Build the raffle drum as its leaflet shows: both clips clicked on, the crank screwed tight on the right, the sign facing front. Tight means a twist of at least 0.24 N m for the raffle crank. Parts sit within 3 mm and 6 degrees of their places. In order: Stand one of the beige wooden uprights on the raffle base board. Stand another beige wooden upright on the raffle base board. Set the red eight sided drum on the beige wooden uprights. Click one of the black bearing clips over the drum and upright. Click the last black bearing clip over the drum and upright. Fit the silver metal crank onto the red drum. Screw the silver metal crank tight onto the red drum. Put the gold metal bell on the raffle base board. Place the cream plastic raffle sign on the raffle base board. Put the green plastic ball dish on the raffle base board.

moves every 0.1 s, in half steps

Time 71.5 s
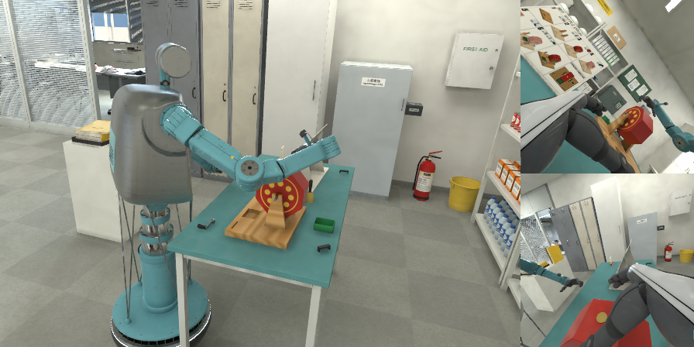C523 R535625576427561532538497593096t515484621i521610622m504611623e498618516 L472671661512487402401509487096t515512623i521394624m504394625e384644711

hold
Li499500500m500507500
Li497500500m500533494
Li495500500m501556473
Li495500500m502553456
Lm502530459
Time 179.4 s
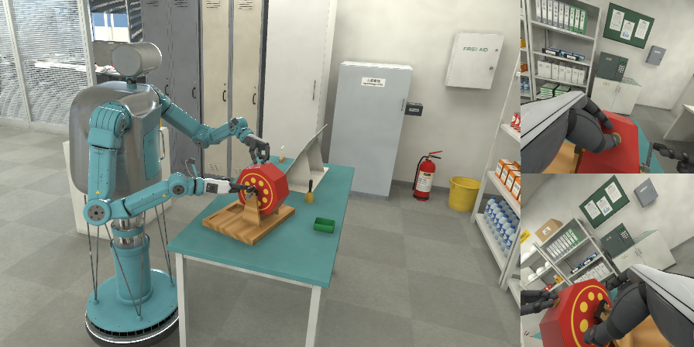C523 R486646559559521578580500440054t515500624i515594625m506544574e370662527 L506633588497557418400502505005t515468625i516439624m507456575e438637678

R513504493
R513504491 Li496492502
R513506491i501502499 L503524499
R511508493i501503499
R511508493i501505499 Li497492502
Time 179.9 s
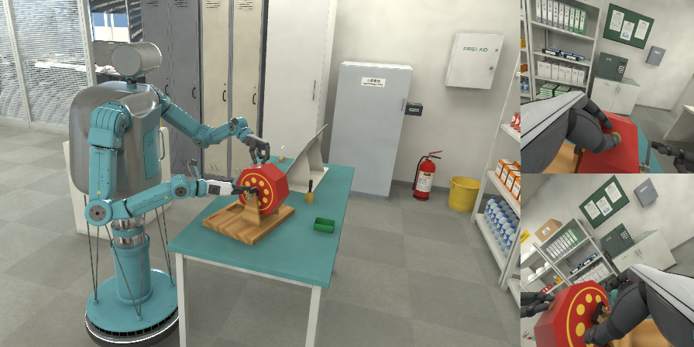C523 R488647558559521578580500440052t515500624i516591626m506544574e372662525 L506633588497556418400502505005t515468625i515438625m507456575e438637678

R513508493
R513510493i500507499
R513510493i499508499
R513512493 Li497495501
R513512493i498509498
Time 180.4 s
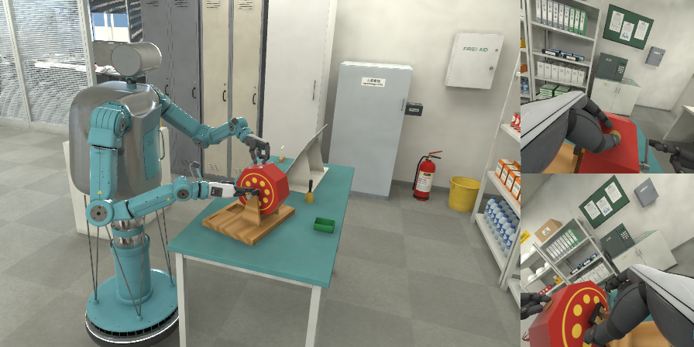C523 R490648557559520578580499440053t515500624i517592626m506544574e374662524 L506632588498556417400503505007t515468625i515436626m507456575e438637678

R511514491
R511514491i497509498 Li497498501
R511516493499500502500i497510498
R511516493 Li497500500
R511518493i496511497
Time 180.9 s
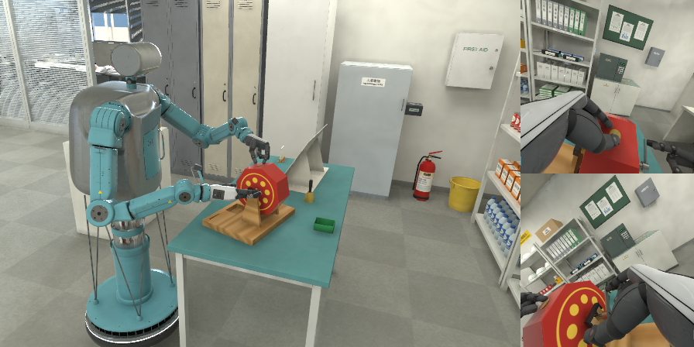C523 R492650556559520578580498440053t515500624i517592626m506544574e375661522 L506632588498556417400503505007t515468625i515435627m507456575e438637678

R500500500 L502528501i497501499
Li497501499
R501500498i497509498 L499526502i497500499
L500524500
Li497497500
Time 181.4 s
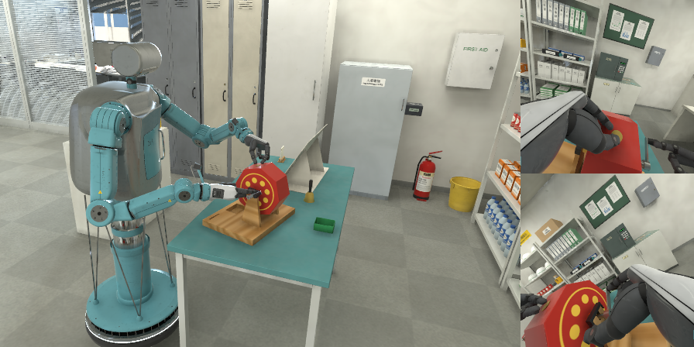C523 R491649556559520578580499440055t515500624i514596625m506544574e375661523 L506633588497557418400502504004t515468625i516441625m507456575e438637678

Li497496500
R498502493i498507498
R486492485 Li497495501
R473484471i498506498 L501508498i496493502
R462486453i499504499 L501484498i496492502
R462492448i501497501 L503460505i496492502
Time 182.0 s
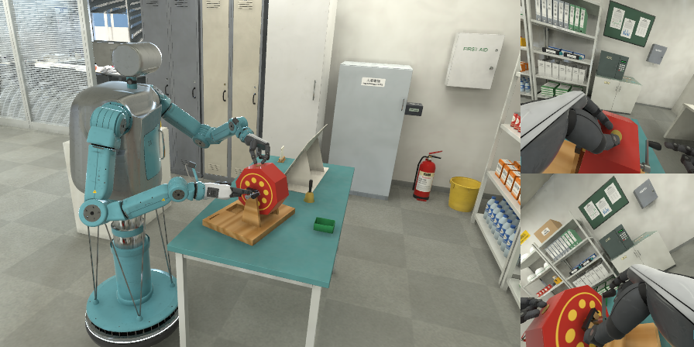C523 R486647550559521578580500440058t515500624i513601624m506544574e369659517 L506632588496558418400500504006t515467625i515437626m507456575e438636678

R469494459i502494502 L502438526i498498500
R482496478i502494501 L502442540t500505500i500498500
R494498492 L501460538t500510500i500494499
Ri501498500 L502480526t500513499i500491499
L501492511t500510500
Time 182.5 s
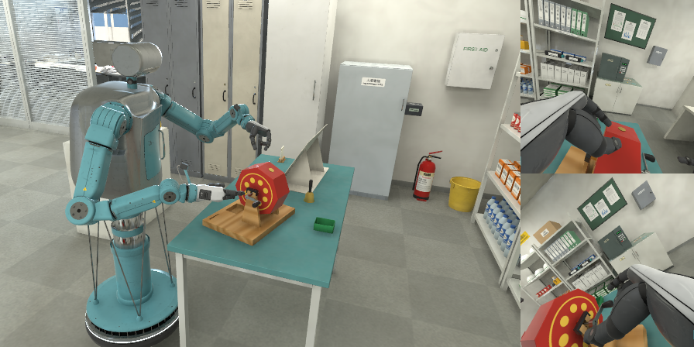C523 R482645544559521578580500440054t515500624i515595625m506544574e364655511 L506620596496558419400500504017t515475625i515430626m507456575e441631683

hold
hold
hold
hold
hold
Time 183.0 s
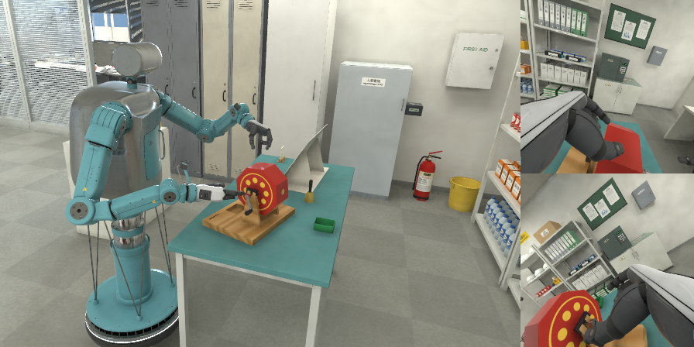C523 R482645544559521578580500440054t515500624i515594625m506544574e364655511 L506620596496558419400500504025t515481625i515426625m507456575e441631683

R498500499
R496500499
hold
hold
hold
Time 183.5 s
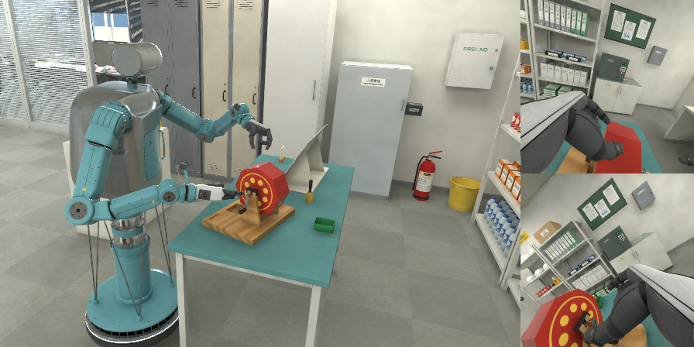C523 R481645544559521578580500440054t515500624i515594625m506544574e364655511 L506620596496558419400500504025t515481625i515426625m507456575e441631683

hold
hold
L485510514503502499500t500504499i500496500
L468522530503504499500t500509499i500490500
L450534545504508499500t500514500i500486500
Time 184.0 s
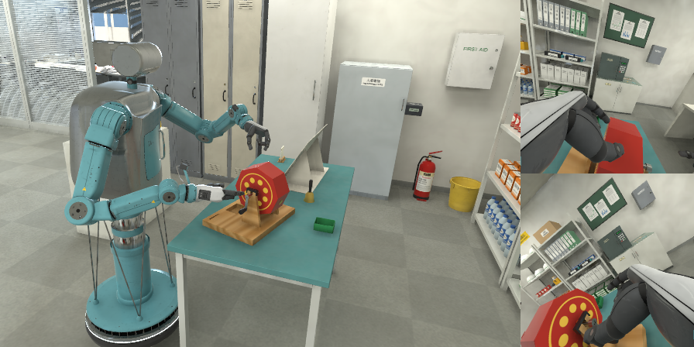C523 R481645544559521578580500440054t515500624i515594625m506544574e364655511 L503622599496559419400500506030t515484624i515422625m507456575e439633686

L438542552504510499500
L432548552506510500500
L429554547506510500500e441520568
L427562538506510500500
L427568528506510500500i500499500
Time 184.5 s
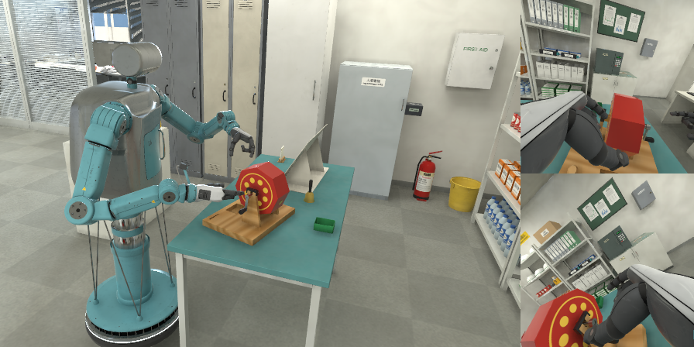C523 R481645544559521578580500440054t515500624i515594625m506544574e364655511 L485636612490563423401501514047t515496625i515411625m507456575e424639703

L427572513506510500500
L429574499504510499500
L433576488504510499500
L438578477504508499500
L443580468504508499500
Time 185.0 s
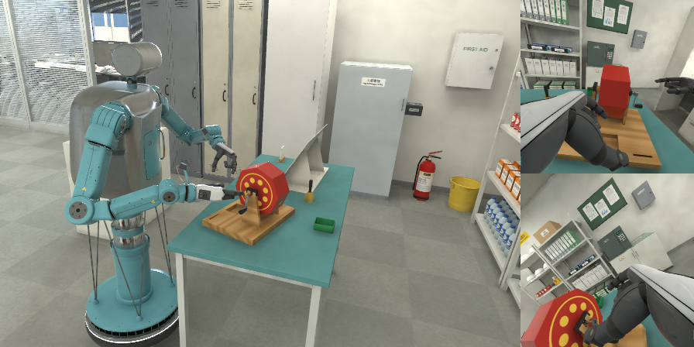C523 R481645544559521578580500440054t515500624i515594625m506544574e364655511 L467656611485567427402501522047t515496625i515411625m507456575e409646708

L443580461504508501500
L445578460504506501500
L445578460504506499500
L446578458504506499500
L448578459504506499500
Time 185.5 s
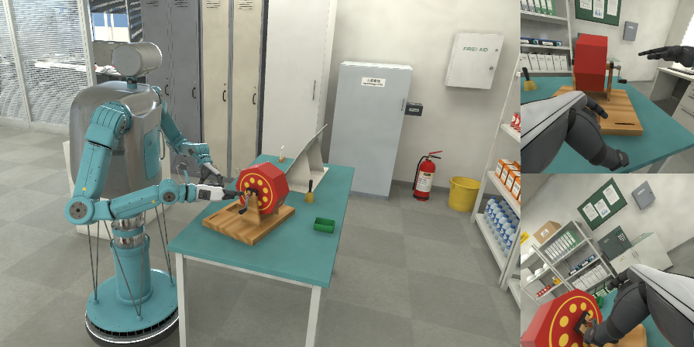C523 R481645544559521578580500440054t515500624i515594625m506544574e364655511 L452677601480569431404500528047t515496625i515411625m507456575e398655702

L463576465504504499500
L481572473
L497556482500502500500
L505538489
L513520491
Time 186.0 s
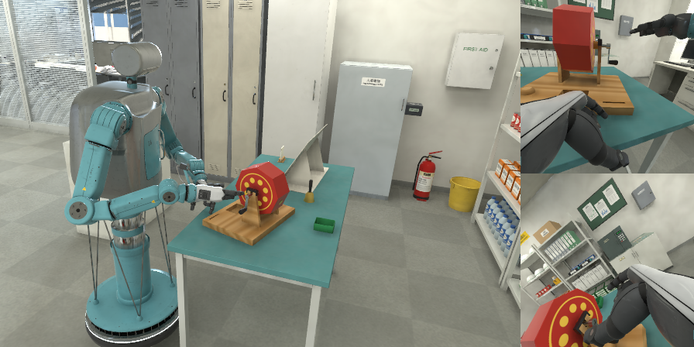C523 R481645544559521578580500440054t515500624i515594625m506544574e364655511 L447694594478571432405500531047t515496625i515411625m507456575e394659695

L516508490
L516502490
L514502490
L516500488
L519500485e523500486
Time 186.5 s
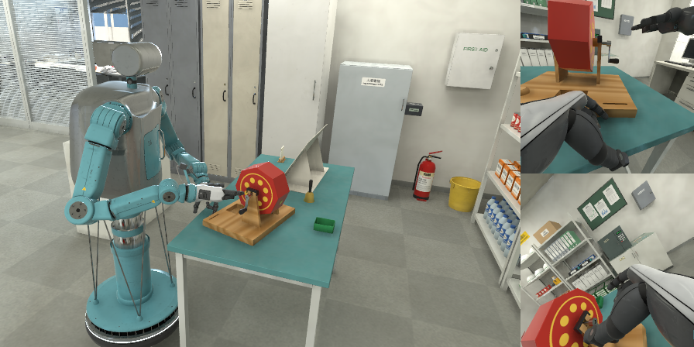C523 R481645544559521578580500440054t515500624i515594625m506544574e364655511 L451695592478571432405500531046t515496625i515414625m507456575e397659692

L524500482
L527498481i500496500
L527498479i500495500
L530498478i500494500
L530500478
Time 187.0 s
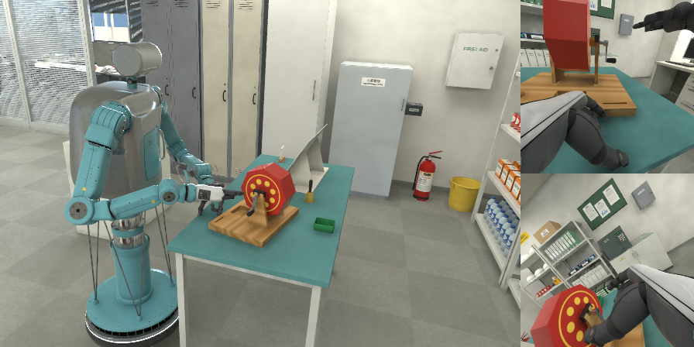C523 R481645544559521578580500440054t515500624i515594625m506544574e364655511 L457695586478571433405500531046t515496625i515413626m507456575e403659687

L530498478i500494499
L530498478
L530498478i500494499
L529498480i500494499
L527498481
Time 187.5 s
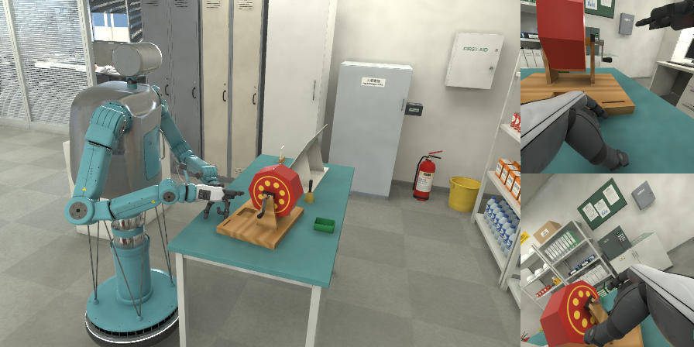C523 R481645544559521578580500440054t515500624i515594625m506544574e364655511 L464695581478571433405500531047t515496625i515411626m507456575e409658680

L524498482
L521498486
L516498490
L508498494
L496494501
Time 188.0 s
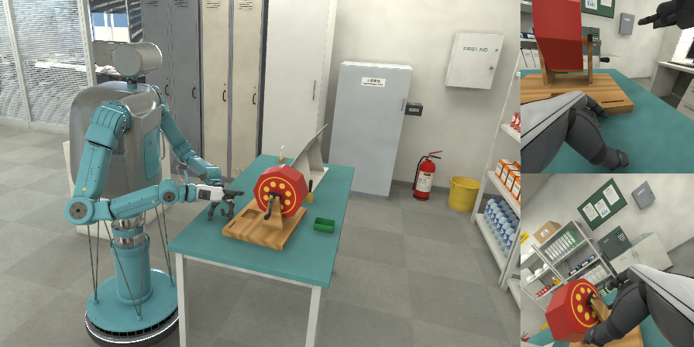C523 R481645544559521578580500440054t515500624i515594625m506544574e364655511 L468695577478571433405500531048t515496625i515410625m507456575e413657676

L483488507
L474474511i500498499
L472460510i500503500
L479450506
L489448503i500503501
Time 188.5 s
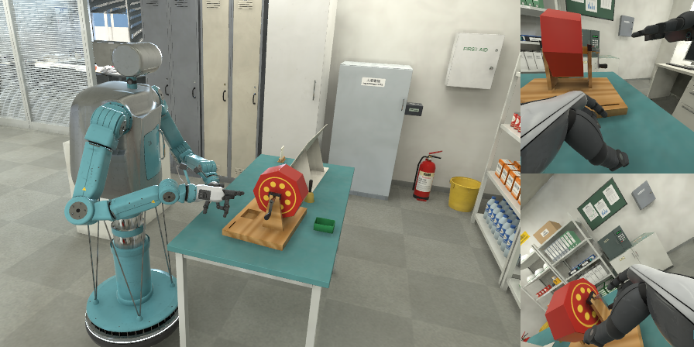C523 R481645544559521578580500440054t515500624i515594625m506544574e364655511 L462687579479571432405500530048t515496625i515409625m507456575e409659680

L496466501
hold
Li500501500
L500500500
hold
Rt500498500i501502500m500500504
Rt500495500i502506500m499504521
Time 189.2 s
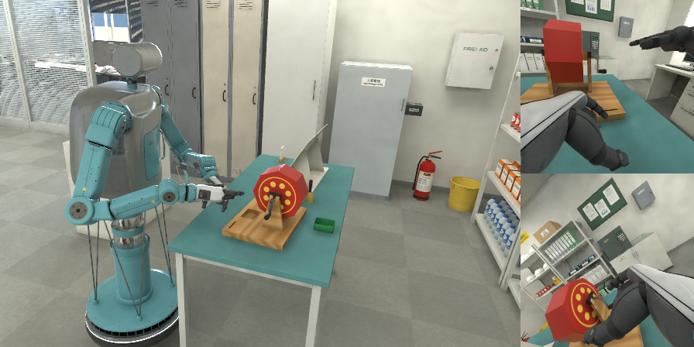C523 R481645544559521578580500440055t515499624i515595625m506544575e364655511 L462682579479571432405500531047t515496625i515411625m507456575e409658680

Rt500492500i504508500m498526543
Ri505508499m498552545
Rt500493499i504505499m499553530
Ri502503499m500537510
Rm500517500
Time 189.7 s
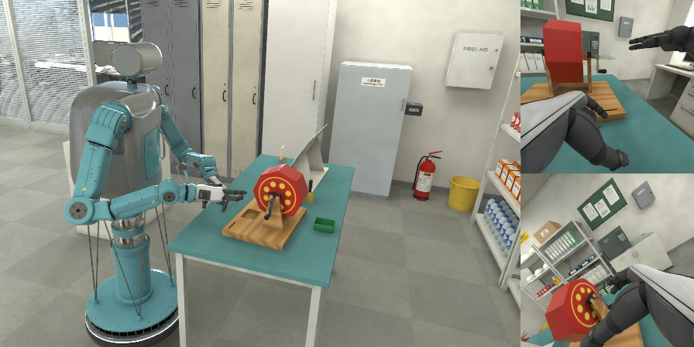C523 R481645544559521578580500440096t515489623i521605624m504597626e364655511 L462682579479571432405500531047t515496625i515411625m507456575e409658680

Rm500510500
Rm500506500
hold
hold
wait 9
R498484480499504502500t500508501i500492501m500496499 L500478500
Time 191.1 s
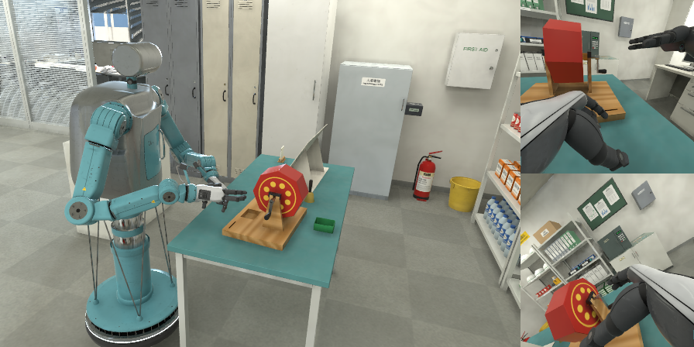C523 R481645544559521578580500440096t515488623i521605624m504606626e364655511 L462682579479571432405500531047t515496625i515411625m507456575e409658680

R494466458497508503500t500514501i500486501m500491499 L500452500
R490450438494512506500t500515501i500485501m500489500 L500426500e525488501
R489440426493514508500t500513500i500487500m500487500 L501410498e534484498
R490436424493514508500t500512500i500487500m500487500 L500402500
R490440430494514506500t500513500i500488500m500488500 L500398500
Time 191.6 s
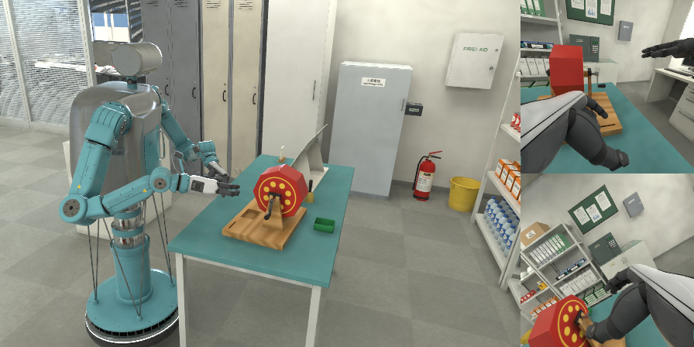C523 R479633528565528570573501432066t515507624i521585625m504590625e364650504 L462663579479571432405500530047t515496625i515411625m507456575e415655680

R491456447494512505500t500507500i500495500m500488500 L500398500
R496472465t500504500i500495500m500490500 L501398498e564456495
R499488483497504501500t500503500m500495500 L499406497e566450497
Rm500497500 L500420500e559450499
Rt500502500 L500440500e544460499
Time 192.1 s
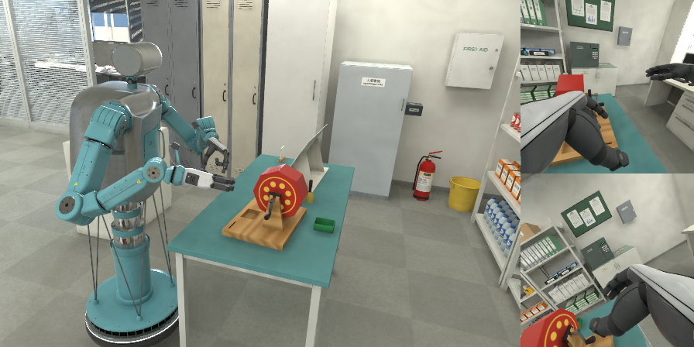C523 R478626519569532565569501427047t515516624i521577625m504578625e364647500 L462637579479571432405500530047t515496625i515411625m507456575e430645678

Rt500506500i500496500m500497500 L500462500e530470503
Rt500501500i500499500m500499500 L500482500
Rt500505500i500497500m500498500
Rt500498500i500502500m500501500
hold
Rm500501500
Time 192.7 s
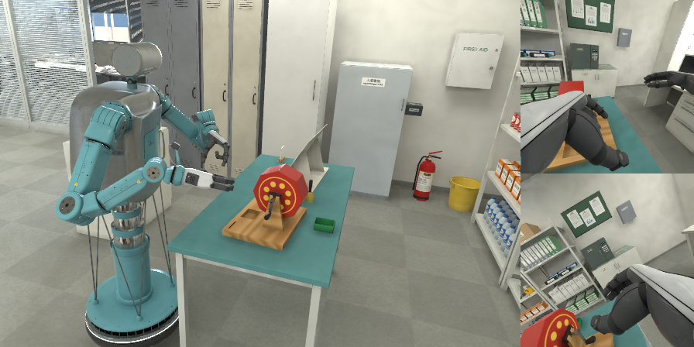C523 R478626519569532565569501427042t515518624i521575625m504576625e364647500 L462632579479571433405500531047t515496625i515411625m507456575e434641678

Rt500499500 B501504500
B502510500
B504517500
B506524500
B508531499
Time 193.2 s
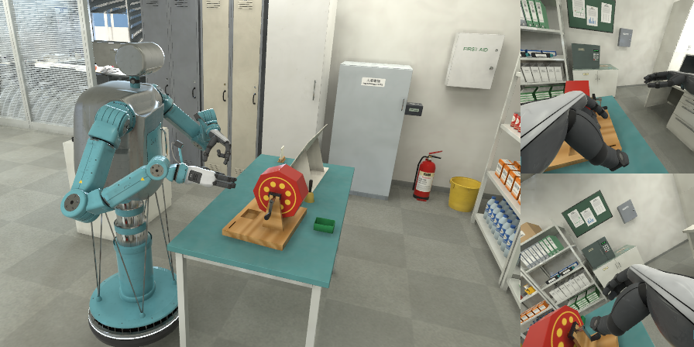C523 R480626526569532565569501427044t515517624i521576625m504576625e366647507 L463632586479571433405500531047t515496625i515411625m507456575e436641685

B509538499
B510543500
B512548500
B513553499
B514558499
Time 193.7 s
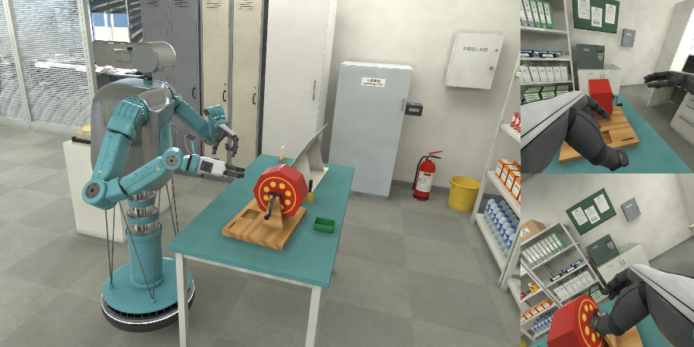C523 R486626550569532565568501427044t515517624i521576625m504576625e372647531 L470632610478571433405500531047t515496625i515411625m507456575e442641709

B515561499
R499498502 B516564499
B516566499
B516568500
B517569500
